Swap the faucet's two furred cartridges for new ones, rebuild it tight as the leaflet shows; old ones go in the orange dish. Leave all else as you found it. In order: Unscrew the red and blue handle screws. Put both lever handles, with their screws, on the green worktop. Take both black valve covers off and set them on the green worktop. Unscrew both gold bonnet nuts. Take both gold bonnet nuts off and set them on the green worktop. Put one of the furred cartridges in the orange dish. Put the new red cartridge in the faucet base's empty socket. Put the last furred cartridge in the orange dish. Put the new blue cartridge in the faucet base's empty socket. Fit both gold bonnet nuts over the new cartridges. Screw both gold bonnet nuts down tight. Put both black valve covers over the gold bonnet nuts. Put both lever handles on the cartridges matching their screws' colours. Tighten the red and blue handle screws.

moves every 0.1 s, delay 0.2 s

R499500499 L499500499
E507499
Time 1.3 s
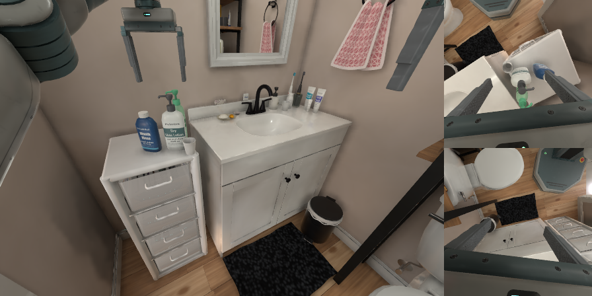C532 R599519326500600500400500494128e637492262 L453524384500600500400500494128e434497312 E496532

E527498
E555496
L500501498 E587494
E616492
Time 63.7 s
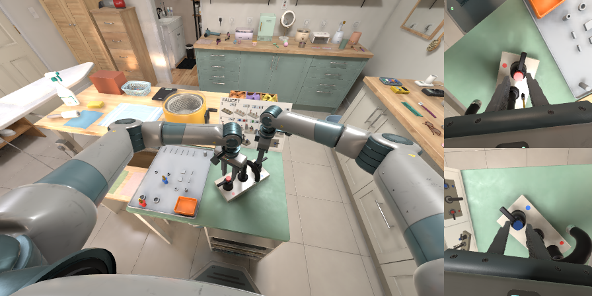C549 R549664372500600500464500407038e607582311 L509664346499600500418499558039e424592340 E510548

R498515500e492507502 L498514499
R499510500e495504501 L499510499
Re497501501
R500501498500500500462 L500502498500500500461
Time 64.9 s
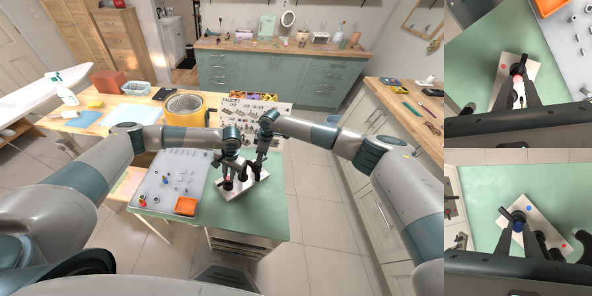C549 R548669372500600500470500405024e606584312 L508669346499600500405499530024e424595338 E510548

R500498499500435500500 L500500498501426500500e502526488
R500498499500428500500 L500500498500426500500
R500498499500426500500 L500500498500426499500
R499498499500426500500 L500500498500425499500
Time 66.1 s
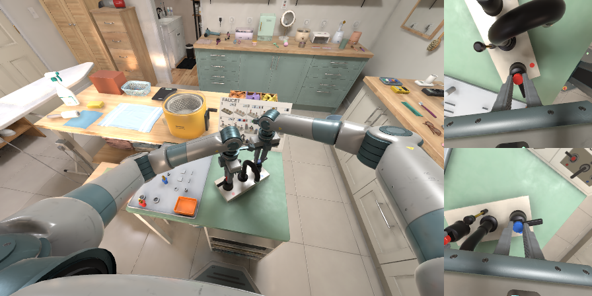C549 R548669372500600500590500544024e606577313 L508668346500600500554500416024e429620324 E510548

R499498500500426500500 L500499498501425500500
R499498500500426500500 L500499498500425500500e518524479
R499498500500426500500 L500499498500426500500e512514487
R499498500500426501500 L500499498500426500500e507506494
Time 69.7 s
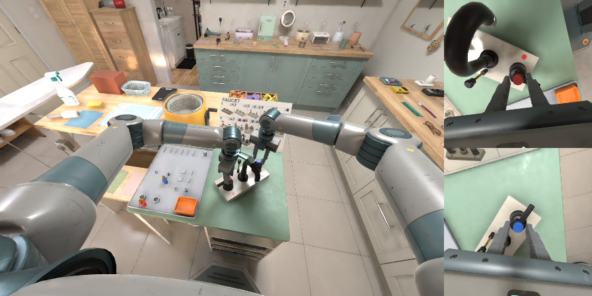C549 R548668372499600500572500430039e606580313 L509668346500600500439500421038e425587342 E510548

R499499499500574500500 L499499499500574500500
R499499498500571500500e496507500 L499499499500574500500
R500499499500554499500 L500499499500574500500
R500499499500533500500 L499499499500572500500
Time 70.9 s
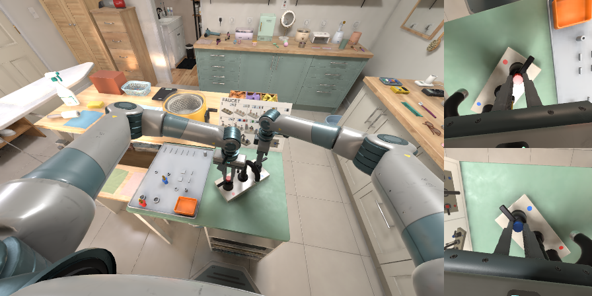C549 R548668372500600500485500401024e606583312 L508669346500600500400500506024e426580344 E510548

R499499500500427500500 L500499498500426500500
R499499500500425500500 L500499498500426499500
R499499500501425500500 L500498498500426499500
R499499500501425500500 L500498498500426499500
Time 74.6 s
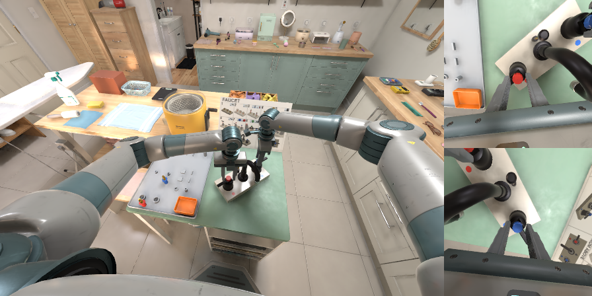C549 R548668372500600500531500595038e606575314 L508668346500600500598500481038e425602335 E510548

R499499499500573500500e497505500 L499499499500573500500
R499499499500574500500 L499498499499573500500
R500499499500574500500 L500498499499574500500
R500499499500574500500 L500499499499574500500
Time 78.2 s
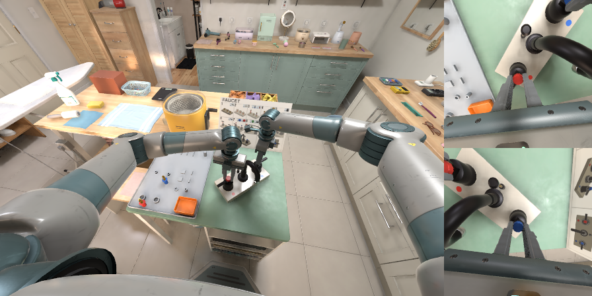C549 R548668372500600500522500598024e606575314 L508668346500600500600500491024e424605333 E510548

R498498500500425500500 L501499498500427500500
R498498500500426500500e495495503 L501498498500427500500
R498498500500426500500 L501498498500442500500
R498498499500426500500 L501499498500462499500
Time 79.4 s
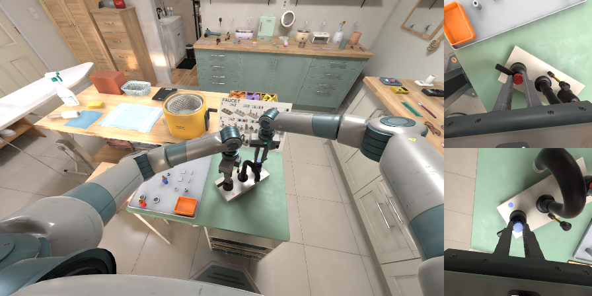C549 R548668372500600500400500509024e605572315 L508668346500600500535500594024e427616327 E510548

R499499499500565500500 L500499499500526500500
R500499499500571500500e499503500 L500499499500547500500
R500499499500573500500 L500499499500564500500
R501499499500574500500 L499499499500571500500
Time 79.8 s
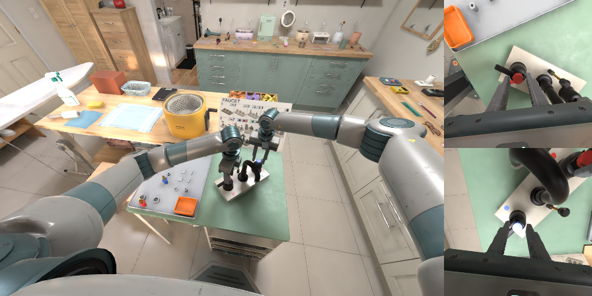C549 R548668372500600500417500556039e605573315 L508668346500600500550500587039e427614329 E510548

R500499499500574500500 L499499499499573500500
R500499499501574500500 L499498499499573500500
R500499499501574500500 L500498498499574500500
R500499498500574500500 L499498499500574499500
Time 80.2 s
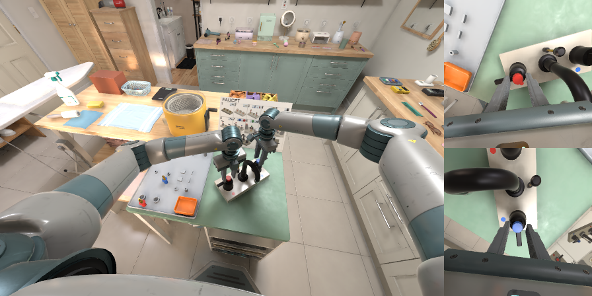C549 R548668372500600500488500599039e606573315 L508668346499600500597501524039e425605334 E510548

R500499498500574500500 L500499499500574499500
R500499498500573500500 L499499499500573499500
R499499499500573500500e497506500 L500499499500573500500
R499499499500573500500 L500498499499574500500
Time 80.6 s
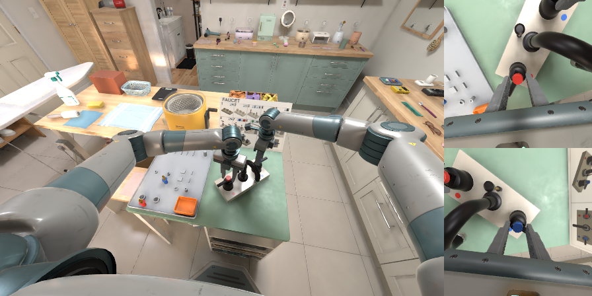C549 R548668372500600500568500574039e606576314 L508668346500600500582500442039e424598337 E510548

R500499499500574500500 L500498499500574500500
R500499499500574500500 L500499499499574500500
R500499499500574500500 L499499498500573500500
R500499498500574500500 L499499499500573500500
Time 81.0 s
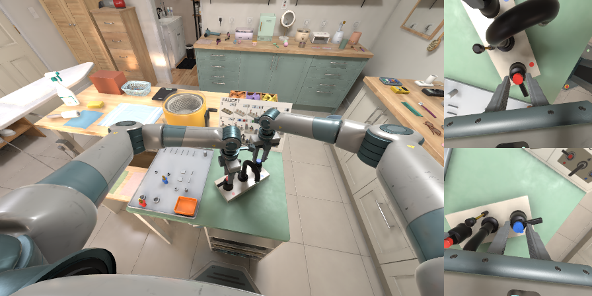C549 R548668372500600500600500498039e606578313 L508668346500600500510500400039e424591340 E510548

R500499498500574500500e498506500 L500499499500574500500
R500499498500574499500 L500499500500574500500
R500499499500573499500 L500499499500574500500
R500499499500573500500 L500500499500573500500
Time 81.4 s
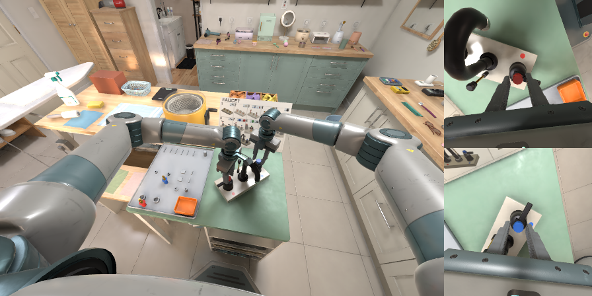C549 R548668372499600500563500423039e607580313 L508668346500600500431500427039e425584342 E510548

R500499499500571500500 L500499499500573500500
R500499499500555500500 L500499498500574501500
R500500499500534500500 L500498498500572501500
L499499498500555501500
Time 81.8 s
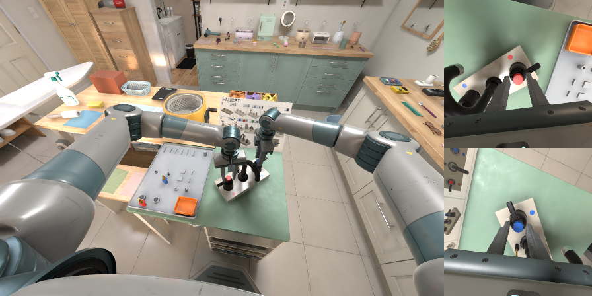C549 R548667372500600500478500402039e607582312 L508668346500600500401500515039e426579344 E510548

R499500499500505500461 L500499499500530500461
R499498499500500500500 L500499499500493500500e501500500
R499498499500495500500 L500499499500461500500
R499497499500478500500 L501498499500439500500
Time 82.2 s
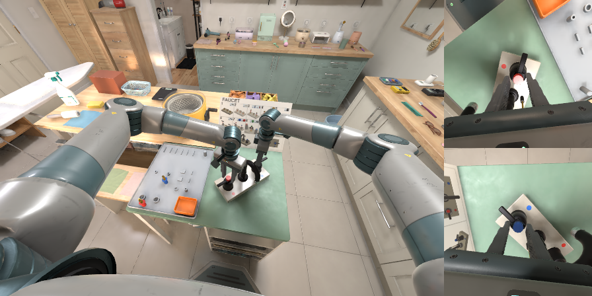C549 R548668372500600500465500406025e606583312 L508668346500600501418499557026e427576345 E510548

R499497499500457500500 L500498499500429500500
R499497499500439500500 L500498499500426499500
R499497500500430500500 L500497499500426499500
R500496500500427500500 L500497499500426500500
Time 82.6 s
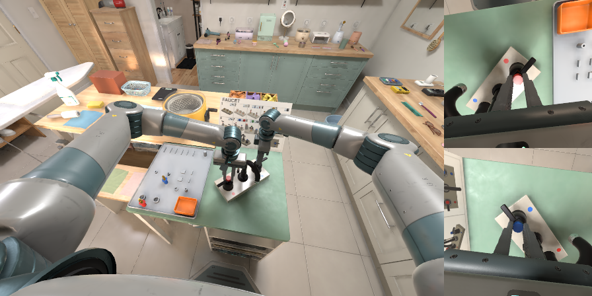C549 R548668372500600500504500400024e606582312 L508668346499600500401499484024e426581343 E510548

R500496500500426500500 L500497499500426500500
R500496499500426500500e498489504 L500497499501426500500e499515495
R500496499501426500500 L500497499501426500500
R500496499501426500500 L500497499501426500500
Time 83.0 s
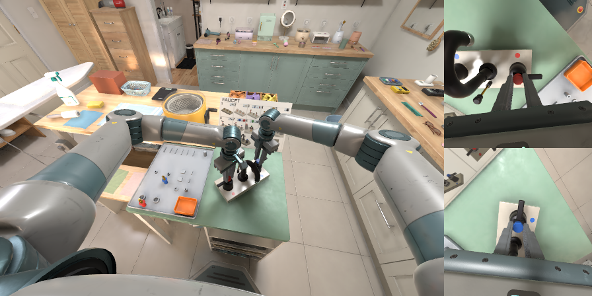C549 R548668372500600499578500437024e606579313 L508668346500600500448499415023e425587341 E510548

R500496499501426500500 L499496499500426500500
R500495499501426500500 L499496499500427500500
R500495500500426500500 L499496499500427500500
R500495500500427500500 L499496498501426500500
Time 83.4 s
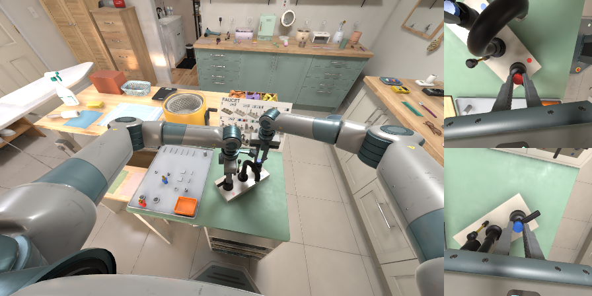C549 R548668371500600500600500507024e606576313 L508668346500600500520500402024e424593339 E510548

R499495500500427500500 L499496498501426500500
R499494500501427500500 L499495499501426500500
R499494499500426500500 L499495498500426500500
R499494499500426500500 L500495498500426500500
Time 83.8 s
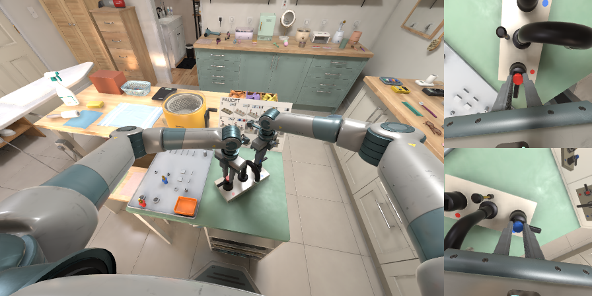C549 R548668372501600500560500580024e606575314 L508667346500600500587500451024e424600336 E510548

R499494499500426500500 L500495498500426500500
R499493499500426501500e497492503 L500495498500427500500
R499493499500426501500 L500495498501427500500
R499493499500426500500 L500496498501427500500
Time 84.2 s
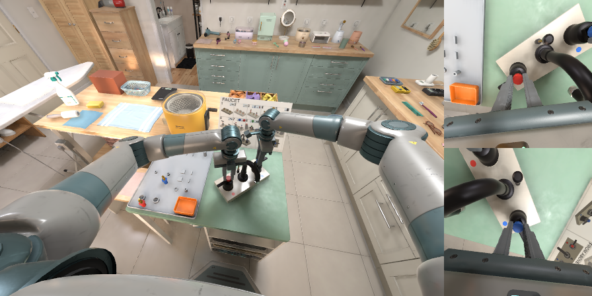C549 R548668371500600500479500598024e606573314 L508667346500600500594500534024e425608331 E510548

R499493499500426500500 L499500497500442500500
R500496499500426500500 L499500498500462500500e505510494
R501501498500442500500 L499500499500482501500
R500501499500465500500
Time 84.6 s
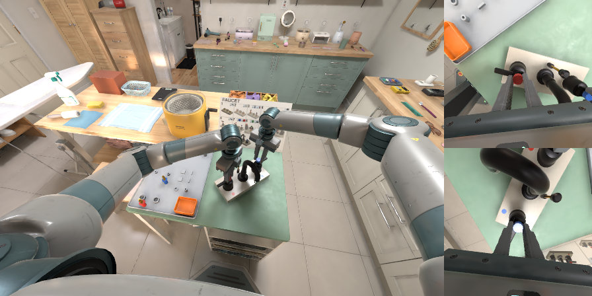C549 R548666372500600501412499548024e606571315 L508666346500600500545500590024e427615328 E510548

L500499499500498500500
R500499498 L500499499
hold
hold
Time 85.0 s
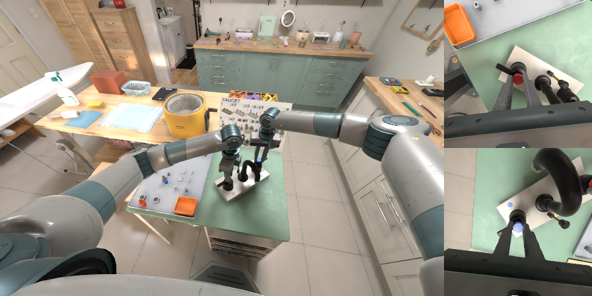C549 R548667372499600500400499509024e606571315 L508666346500600500535500594024e427615328 E510548

R500501499 L500501499
R500503500500499500518 L500503499500500500518
R500503500
L500501499
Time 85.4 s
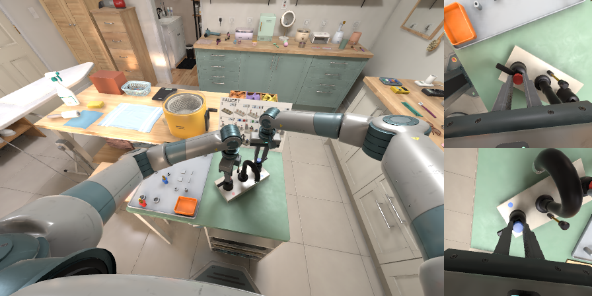C549 R548667372499600500400499508024e606571315 L508667346500600500535500594024e427615328 E510548

hold
hold
hold
hold
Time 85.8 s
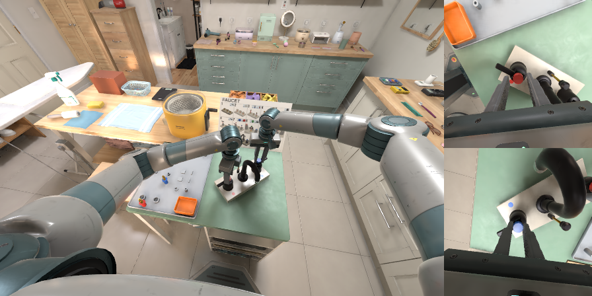C549 R548668372500600500400500507029e605571315 L508667346500600500535500594042e427615328 E510548

hold
R500499498500504500500 L500499499500502500500
R500499499500523500500 L500499499500512500500
R500499499500544500500 L500499499500524500500
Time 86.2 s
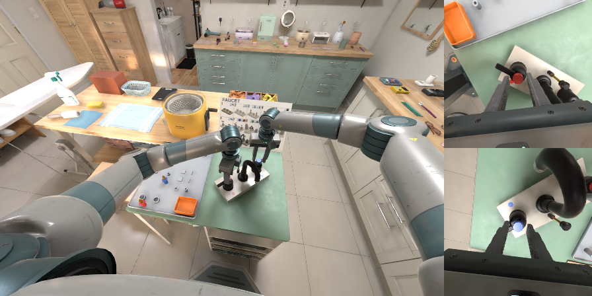C549 R548668372500600500400499508042e605571315 L508668346500600500535500594042e427615328 E510548

R500499499500561500500 L500499499500533500500
R499499498500567500500 L499499499500537500500
R499499498500569500500 L499499499500538500500
R499499499500570500500e497503501 L499499499500538500500
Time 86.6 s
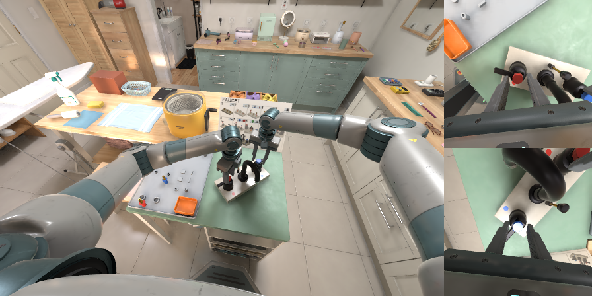C549 R548668372500600500429500570042e606573315 L508668346500600500568500574042e426612330 E510548

R500499499500570500500 L499499499500538500500
R499499499500570500500 L500498499500538500500
R500499499500570500500 L500498498500538500500
R500499499500570500500 L500498499500537500500
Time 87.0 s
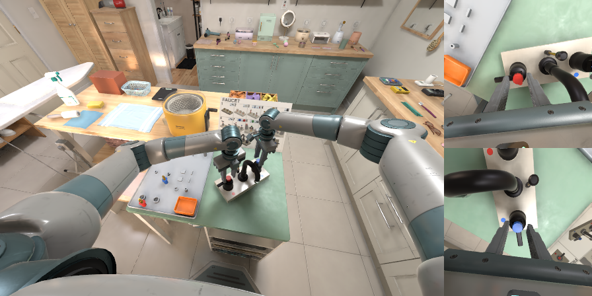C549 R548668372500600500491500600042e606573315 L508667346500600500591500543042e425607332 E510548

R500499499500570500500 L500499499500537500500
R500499498500570500500 L500499499500537500500
R500499498500570500500 L500499499500538500500
R500498499500570500500 L500499499500538500500
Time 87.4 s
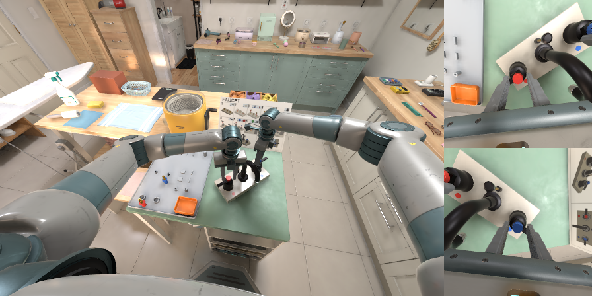C549 R548668372500600500567500575042e606575314 L508667346500600500600500500042e425603335 E510548

R500498499500570500500 L499499499500538500500
R500499499500570500500e497503501 L499499499500538499500
R500499499500570500500 L499499499499538500500
R500498499500570499500 L500499500500537500500
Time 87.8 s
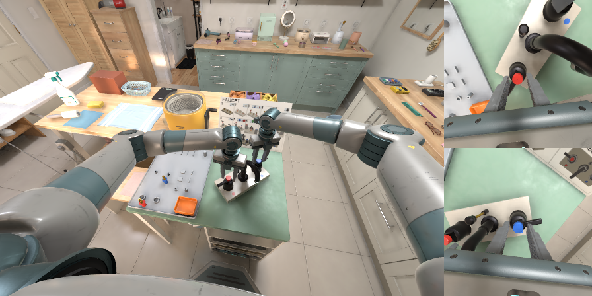C549 R548668372500600500600500503042e606577313 L508667346500600500590500457042e424599336 E510548

R500498499500570500500 L500499499500537500500
R500500499500566500500 L500500499500536500500
R500505499500547500500 L500504499500526500500
R500510499500526500500 L500509498
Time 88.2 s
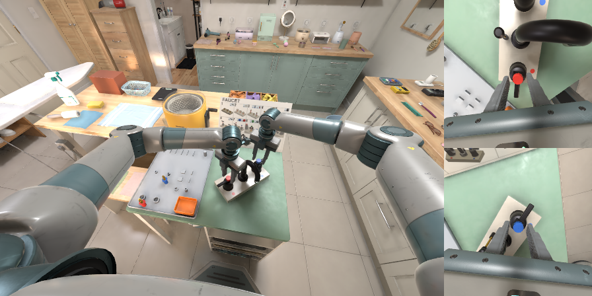C549 R548667372500600500571500430042e607579313 L508667346500600500564500423042e424596338 E510548

R500511499 L500511498
R500508499 L500509498
hold
R500501499500500500460 L500501499500500500460
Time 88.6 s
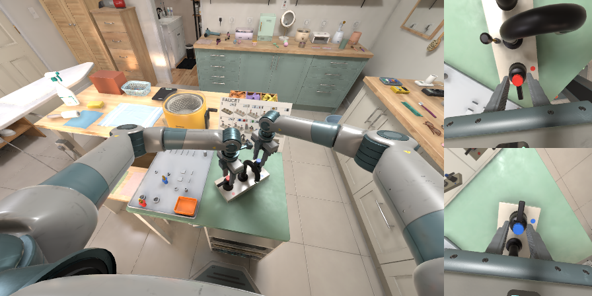C549 R548671372499600500554500416042e606581313 L508671346500600500554500416042e424596338 E510548

R500500499500500500460 L500499499500500500460
R499499499500500500460 L500499499500500500473
R499499499501499500490
R499498499501499500490 L500498498
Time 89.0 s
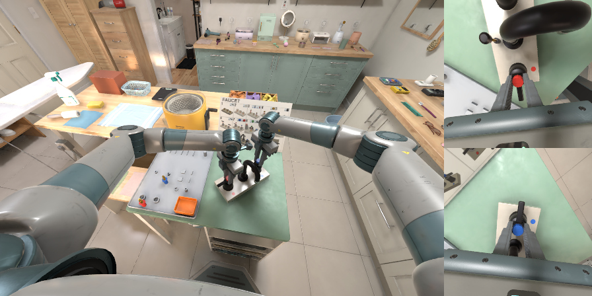C549 R549671372500600499553500415025e606582313 L508671346500600500554500416025e424597338 E510548

R499492499500500500490 L500493498
R499486499500500500500 L500486498
R499478499 L500479498
R500472499 L499473497
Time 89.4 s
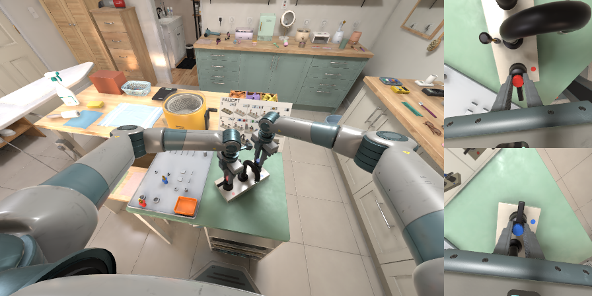C549 R548671371500600499554499416025e606581312 L508671346500600500554500416025e424596337 E510548

R504471502 L498472489
R510485504 L495486476
R519504513 L492504461
R526519519 L489518448
